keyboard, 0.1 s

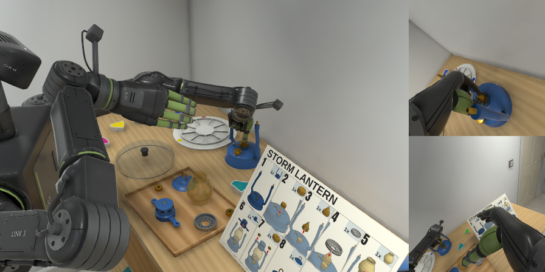R -90 418 806, 29 60 75, 94 -2 -35, 96, tips 15 -12 123, 21 106 124, 4 106 125, -13 107 122, -28 104 102. L 120 784 1247, 0 100 0, 3 0 -100, 2, tips 13 -35 124, 19 -60 126, 7 -45 69, -9 -41 62, -21 -40 56. Base. Camera 870, -1 53 85, 100 2 0

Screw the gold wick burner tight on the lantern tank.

L> x2
